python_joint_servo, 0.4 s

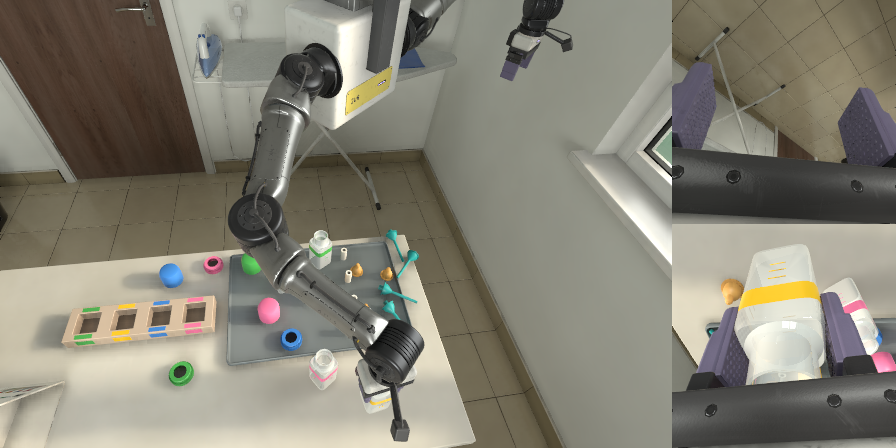R joints 61 59 -63 65 76 -85 35, 562 -554 181, 0 0 -100, -53 -85 0, 51. L joints -16 116 27 130 115 -81 47, 355 347 429, 0 0 -100, 0 -100 0, 94. Torso joints 402. Base. Camera 624 -820 940, -39 52 -76, 76 65 5
right.servo_j([1.071, 1.030, -1.107, 1.135, 1.329, -1.488, 0.617])
right.gripper.move(0.051)
left.servo_j([-0.279, 2.025, 0.463, 2.266, 2.002, -1.407, 0.829])
left.gripper.move(0.094)
torso.move(0.402)
base.move(0.000, 0.000, 0.000)

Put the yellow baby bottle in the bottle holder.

right.servo_j([1.073, 1.028, -1.107, 1.132, 1.329, -1.489, 0.616])
right.gripper.move(0.041)
left.servo_j([-0.279, 2.025, 0.463, 2.265, 2.001, -1.406, 0.828])
base.move(-0.011, -0.013, -0.223)
